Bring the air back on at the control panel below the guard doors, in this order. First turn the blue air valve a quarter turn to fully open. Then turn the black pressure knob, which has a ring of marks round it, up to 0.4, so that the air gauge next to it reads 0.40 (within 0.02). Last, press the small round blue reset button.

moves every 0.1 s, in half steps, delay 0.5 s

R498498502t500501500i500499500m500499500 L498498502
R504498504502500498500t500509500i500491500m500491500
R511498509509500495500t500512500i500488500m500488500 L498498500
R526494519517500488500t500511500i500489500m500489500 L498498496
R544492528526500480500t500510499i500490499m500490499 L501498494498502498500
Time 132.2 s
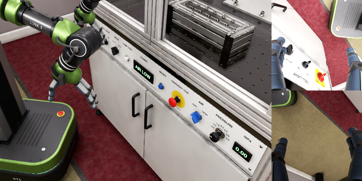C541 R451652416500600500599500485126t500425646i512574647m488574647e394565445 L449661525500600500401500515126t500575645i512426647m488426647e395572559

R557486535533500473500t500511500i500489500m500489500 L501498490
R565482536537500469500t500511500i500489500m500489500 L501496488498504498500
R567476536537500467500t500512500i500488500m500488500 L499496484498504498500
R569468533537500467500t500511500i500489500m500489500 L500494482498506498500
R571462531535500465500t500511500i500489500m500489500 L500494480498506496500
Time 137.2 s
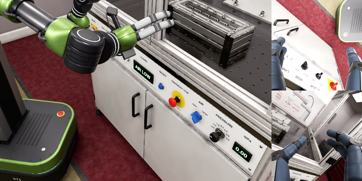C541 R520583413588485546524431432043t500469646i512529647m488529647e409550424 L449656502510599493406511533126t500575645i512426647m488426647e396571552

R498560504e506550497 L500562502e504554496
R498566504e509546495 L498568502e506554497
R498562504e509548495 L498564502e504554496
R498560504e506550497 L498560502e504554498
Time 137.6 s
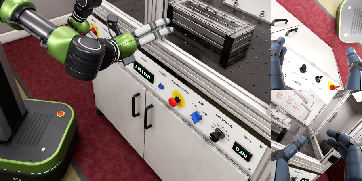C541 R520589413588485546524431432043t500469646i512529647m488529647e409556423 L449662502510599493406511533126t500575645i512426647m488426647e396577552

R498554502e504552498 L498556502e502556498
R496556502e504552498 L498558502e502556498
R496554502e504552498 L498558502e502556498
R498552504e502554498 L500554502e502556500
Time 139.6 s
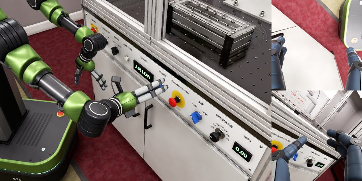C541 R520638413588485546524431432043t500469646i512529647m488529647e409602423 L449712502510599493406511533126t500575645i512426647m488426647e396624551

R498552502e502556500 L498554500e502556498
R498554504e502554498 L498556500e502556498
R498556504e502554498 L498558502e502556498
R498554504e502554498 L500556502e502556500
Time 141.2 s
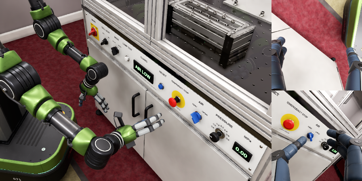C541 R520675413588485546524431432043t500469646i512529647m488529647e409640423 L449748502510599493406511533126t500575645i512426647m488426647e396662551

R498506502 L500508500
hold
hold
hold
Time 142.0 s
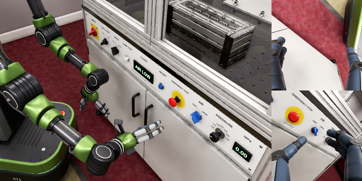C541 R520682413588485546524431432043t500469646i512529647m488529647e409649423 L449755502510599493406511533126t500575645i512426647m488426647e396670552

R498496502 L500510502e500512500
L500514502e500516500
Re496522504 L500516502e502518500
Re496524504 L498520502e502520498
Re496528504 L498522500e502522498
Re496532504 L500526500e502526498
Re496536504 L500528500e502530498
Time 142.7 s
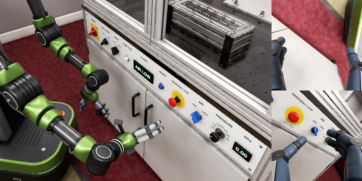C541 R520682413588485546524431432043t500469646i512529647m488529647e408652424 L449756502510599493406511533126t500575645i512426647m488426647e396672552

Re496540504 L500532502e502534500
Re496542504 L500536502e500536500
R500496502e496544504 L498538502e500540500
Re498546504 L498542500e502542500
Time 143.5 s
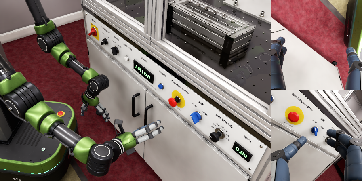C541 R520681413588485546524431432043t500469646i512529647m488529647e406664426 L449765502510599493406511533126t500575645i512426647m488426647e396681552

Re500554500 L500552502e500554500
Re502554498 L500554500e502556500
Re502554498 L500556500e502556500
R498496502e504552498 L500558500e502556498
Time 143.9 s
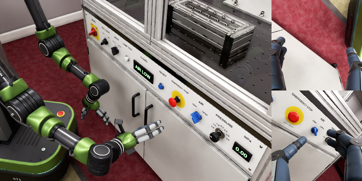C541 R520681413588485546524431432043t500469646i512529647m488529647e405672426 L449773502510599493406511533126t500575645i512426647m488426647e396689552

Re504552496 L498558502e502556498
Re506550497 L498560502e502556498
Re507548495 L498560502e502556498
Re509548495 L500562500e502554498
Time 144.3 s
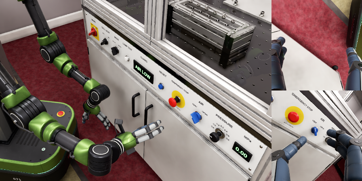C541 R520681413588485546524431432043t500469646i512529647m488529647e405681426 L449782502510599493406511533126t500575645i512426647m488426647e396698552

Re509546495 L500562500e504554498
Re509546495 L500560500e502554498
Re511544493 L500558502e502554498
Re511544493 L500556500e502554500
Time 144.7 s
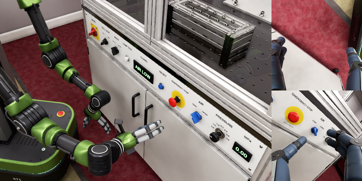C541 R520681413588485546524431432043t500469646i512529647m488529647e406690426 L449793502510599493406511533126t500575645i512426647m488426647e396707552

Re511544493 L500554500e500556500
Re513544493 L500556500e500556500
Re513542491 L498556500e500556500
Re513540491 L498554502e500556500
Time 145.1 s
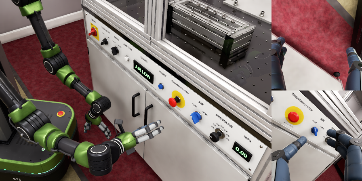C541 R520681413588485546524431432043t500469646i512529647m488529647e407697425 L449802502510599493406511533126t500575645i512426647m488426647e397716551

Re513540491 L500554502e500554500
Re513538491 L500552502e500554500
Re515538491 L500554500e502554500
Re515538489 L500552500e500556500
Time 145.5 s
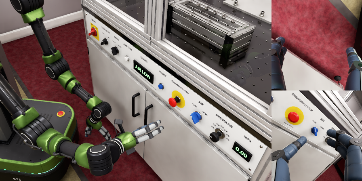C541 R520681413588485546524431432043t500469646i512529647m488529647e409705423 L449811502510599493406511533126t500575645i512426647m488426647e397725551

Re515538489 L500552500e500558500
Re515538489 L500550500e498558502
Re515536489 L500548500e498558502
Re515534489 L498546500e498554502
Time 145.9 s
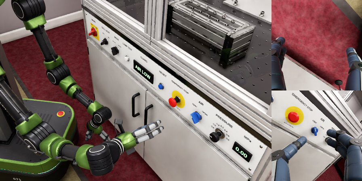C541 R520681413588485546524431432043t500469646i512529647m488529647e411711422 L449820502510599493406511533126t500575645i512426647m488426647e397735551

R500498502e515530491 L498542500e498550502
Re513526491 L500540500e500544500
Re511522493 L500538502e500538500
R498498502e511520493 L500534502e502534500
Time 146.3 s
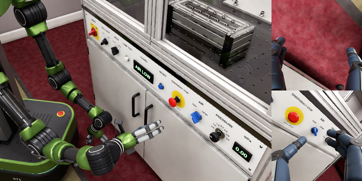C541 R520681413588485546524431432043t500469646i512529647m488529647e413718420 L449829502510599493406511533126t500575645i512426647m488426647e396744551

R498500502e509518495 L500532500e502530500
Re509516495 L500528500e502528500
Re509514495 L500526500e502526500
L500522500e500522500
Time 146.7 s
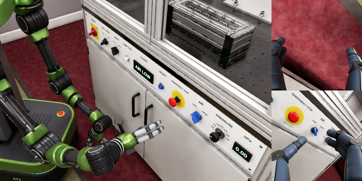C541 R520681413588485546524431432043t500469646i512529647m488529647e415722419 L449836502510599493406511533126t500575645i512426647m488426647e396752552

L500518500e500518500
L500514500e500514500
L500512500e500510500
hold
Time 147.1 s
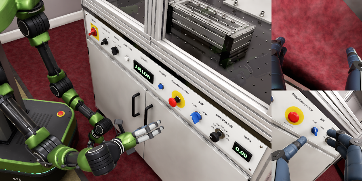C541 R520681413588485546524431432043t500469646i512529647m488529647e417725418 L449841502510599493406511533126t500575645i512426647m488426647e396757552

hold
hold
R524508504t500503500i500497500m500497500
R554516507t500505500i500495500m500495500
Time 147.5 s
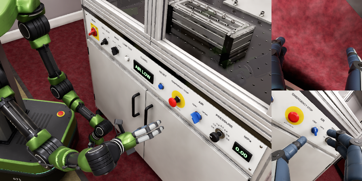C541 R520681413588485546524431432043t500469646i512529647m488529647e418726417 L449844502510599493406511533126t500575645i512426647m488426647e396760552

R589522516t500505500i500495500m500495500
R612524527t500505500i500495500m500495500
R621518539t500505500i500495500m500495500
R618512545t500505500i500495500m500495500
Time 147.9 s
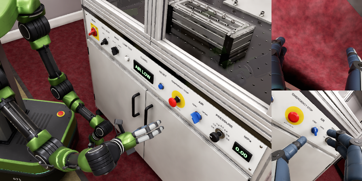C541 R520681413588485546524431432043t500469646i512529647m488529647e418726417 L449845502510599493406511533126t500575645i512426647m488426647e396760552

R602504546t500505500i500495500m500495500
R582498544t500505500i500495500m500495500
R559496536t500505500i500495500m500495500
R538496526t500505500i500495500m500495500
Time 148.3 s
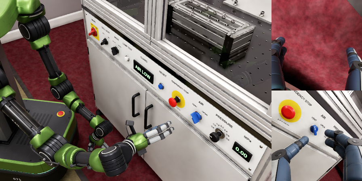C541 R535685416587485546524431432032t500475645i512524647m488524647e426718419 L449845502510599493406511533126t500575645i512426647m488426647e396760552

Rt500505500i500495500m500495500
R507498507t500505500i500494500m500494500
Rt500505500i500494500m500494500
Rt500501500i500494500m500494500
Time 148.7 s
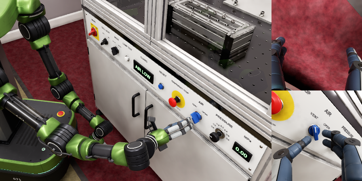C541 R551686423587485546524431432020t500481645i512518647m488518647e434707422 L449845502510599493406511533126t500575645i512426647m488426647e396760552

Rt500506498i500496498m500496498
Rt500512494i500492495m500492495
R500498504504502504500t500517492i500488494m500488494
R500498502511502509500t500515492
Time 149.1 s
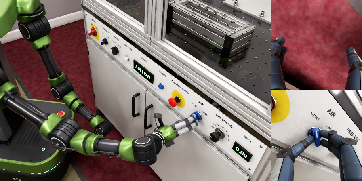C541 R555686425588485546524431432008t500487646i512512648m488512648e435705423 L449845502510599493406511533126t500575645i512426647m488426647e396760552

R498498502524500518500t500514493i500487495m500487495
R498496502543500530500
R498496502556500541500t500514494i500488495
R498496502566500548500
R498496502572500551500
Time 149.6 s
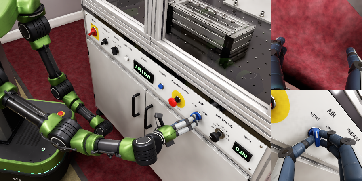C541 R555686425588486545524432431006t500489645i512512646m488512646e435705423 L449845502510599493406511533126t500575645i512426647m488426647e396760552

R498496502573500553500
R498496502573500553500
R500496502573500553500
R500496502576500551500
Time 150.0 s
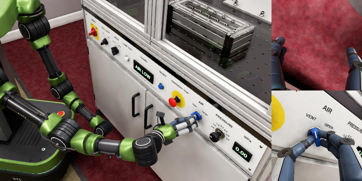C541 R555686425591492542536461415006t500488645i512510646m488512647e435705423 L449845502510599493406511533126t500575645i512426647m488426647e396760552

R500496500576500551500i500490496
R500496500572500551500
R500496500564500546500
R500498500553500537500
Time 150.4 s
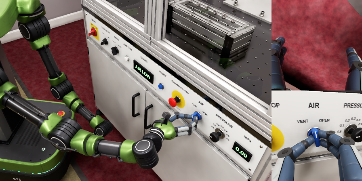C541 R555686425591502540540503409006t500488645i512510646m488512647e435705423 L449845502510599493406511533126t500575645i512426647m488426647e396760552

R500498500540502528500
R500498500526502519500
hold
hold
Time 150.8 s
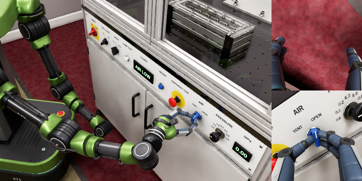C541 R555686425589512544531555422006t500488645i512510646m488512647e435707423 L449845502510599493406511533126t500575645i512426647m488426647e396760552

hold
hold
R498498500t500511496i500492497m500490496
R496498498t500504499i500497499m500497499
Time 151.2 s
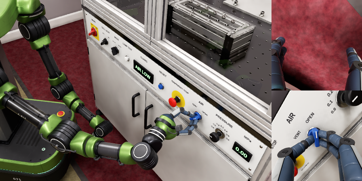C541 R555685425587515546522571434006t500488645i512510646m488511647e434708424 L449845502510599493406511533126t500575645i512426647m488426647e396760552

R490498495t500499500i500501500m500501500
R485498491498500498500t500498500i500502500m500502500
R474498479491500493500t500497500i500503500m500503500
R465498469479500484500t500497500i500504500m500504500
R463500464457498466500t500488500i500513500m500512500
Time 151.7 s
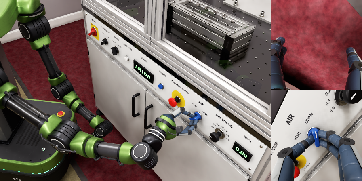C541 R555686425587515546522573435006t500488645i512510646m488511647e434709424 L449845502510599493406511533126t500575645i512426647m488426647e396760552

R469500465434496450500t500482500i500519500m500519500
R477498468417494438500i500517500
R484498472412494434500
R490500477408492433500
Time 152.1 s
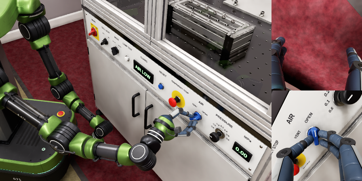C541 R552686423588515546523570433012t500484646i512513647m488514647e432711422 L449845502510599493406511533126t500575645i512426647m488426647e396760552

R494498479408492433500
R498498482406492435500
R499498484405492437500
R501498484403494437500
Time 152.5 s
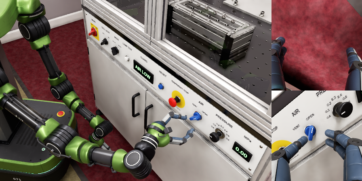C541 R548686416590506543539533414046t500468646i512530647m488531647e431708418 L449845502510599493406511533126t500575645i512426647m488426647e396760552

R503498484403494437500
R503498484403496437500
R505496484403496437500
R507496487403498439500
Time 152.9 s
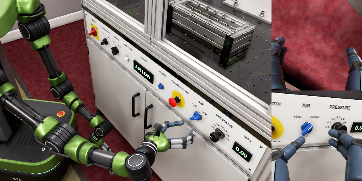C541 R547686413589495546543470415050t500466646i512533647m488533647e433700415 L449845502510599493406511533126t500575645i512426647m488426647e396760552

R509496487403498439500
R511498487403500439500
R511498485403500439500
R513498485403502437500
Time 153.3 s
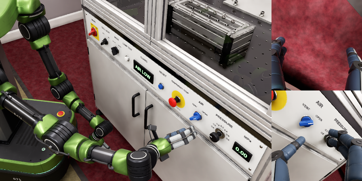C541 R548686410584490553524419447050t500466646i512533647m488533647e433698414 L449845502510599493406511533126t500575645i512426647m488426647e396760552

R513496485403504437500
R515498485403504437500
R518496484403506437500
R520498482404506435500
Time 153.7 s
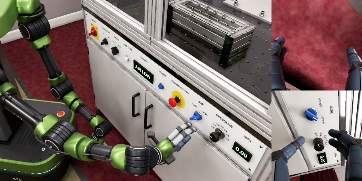C541 R550686407580492559491400498050t500466646i512533647m488533647e433701416 L449845502510599493406511533126t500575645i512426647m488426647e396760552

R524498480406506435500
R530498477411506437500
R537498473421508442500
R535500473444508459500
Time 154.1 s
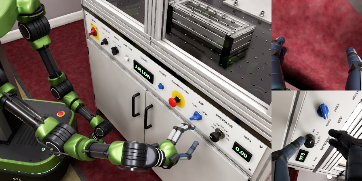C541 R553686405579496562458423549050t500466646i512533647m488533647e432708419 L449845502510599493406511533126t500575645i512426647m488426647e396760552

R528500477
R515498485487504491500
R507496493
hold
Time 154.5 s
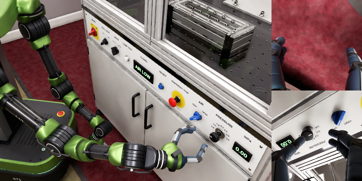C541 R557686401579500561441476577050t500466646i512533647m488533647e431710420 L449845502510599493406511533126t500575645i512426647m488426647e396760552

hold
hold
hold
R505496509t500505500i500495500m500494500
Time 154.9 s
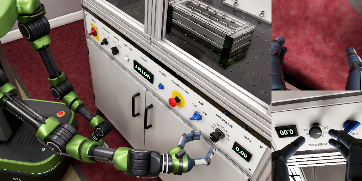C541 R561686397581500559441500581050t500466646i512533647m488533647e432707419 L449845502510599493406511533126t500575645i512426647m488426647e396760552

R513496513
R522496520t500505500i500495500
R528498525t500505500i500495500m500494500
R530498525t500505500i500495500m500494500
R526498523t500505500i500495500m500494500
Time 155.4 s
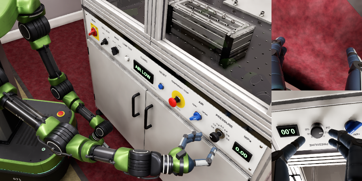C541 R562686397581500558442500581049t500467646i512532647m488533647e433706419 L449845502510599493406511533126t500575645i512426647m488426647e396760552

R518496518t500505500i500495500m500494500
R513498513t500505500i500495500m500494500
Rt500501500i500495500m500494500
Ri500495500m500499499
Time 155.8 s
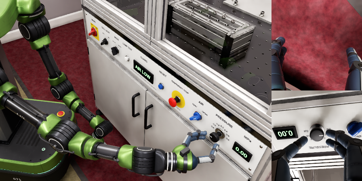C541 R566686400581500559441500581035t500473646i512526647m488525647e435702421 L449845502510599493406511533126t500575645i512426647m488426647e396760552

Rt500504499i500497499m500495498
Rt500511497i500493498m500491497
R500498504t500517494i500489496m500486496
Rt500518493i500488495m500485495
